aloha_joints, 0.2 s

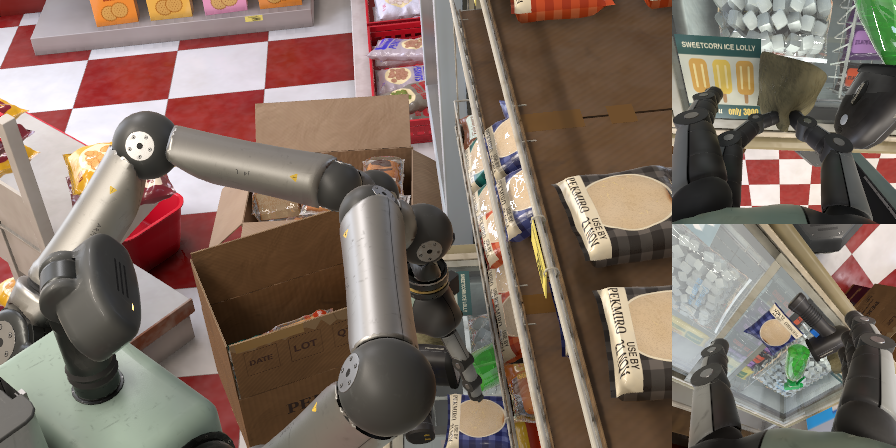R joints -14 142 46 113 -83 54 56, 411 -262 994, 0 0 -100, 0 100 0, 126, tips 0 -75 145, 23 74 147, 0 74 147, -23 74 147. L joints 136 -2 -126 82 -45 42 -136, 577 -76 880, 14 -15 -98, -76 -65 -1, 7, tips 0 13 146, 23 -74 147, 0 -11 145, -23 -104 128. Torso joints 478. Camera -379 -1018 2109, 52 60 -61, 69 -71 -11
[2.371, -0.042, -2.201, 1.437, -0.791, 0.737, -2.374, 0.06, 0.000, 0.013, 0.146, 0.023, -0.074, 0.147, 0.000, -0.011, 0.145, -0.023, -0.104, 0.128, -0.246, 2.487, 0.806, 1.978, -1.453, 0.940, 0.972, 1.00, 0.000, -0.075, 0.145, 0.023, 0.074, 0.147, 0.000, 0.074, 0.147, -0.023, 0.074, 0.147, 0.478]

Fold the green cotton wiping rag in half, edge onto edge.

[2.348, -0.045, -2.224, 1.412, -0.780, 0.731, -2.394, 0.00, 0.000, 0.010, 0.145, 0.023, -0.074, 0.147, 0.000, -0.005, 0.143, -0.023, -0.104, 0.128, -0.246, 2.487, 0.806, 1.979, -1.453, 0.941, 0.972, 1.00, 0.000, -0.075, 0.145, 0.023, 0.074, 0.147, 0.000, 0.074, 0.147, -0.023, 0.074, 0.147, 0.478]
